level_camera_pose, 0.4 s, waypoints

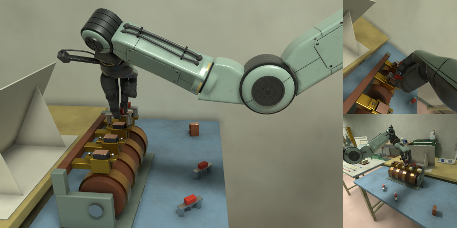R -147 308 774, 0 100 3, 10 -3 99, 11, tips 20 41 148, 31 71 150, 8 70 149, -13 51 67. Base. Camera 1332, 0 38 92, 100 1 0
R463577443500600503510497599011t500500500i500500500m500500500r500500500 B500500500

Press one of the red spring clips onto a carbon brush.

R463578444500600503510497599000t502516495i498491497m499493497
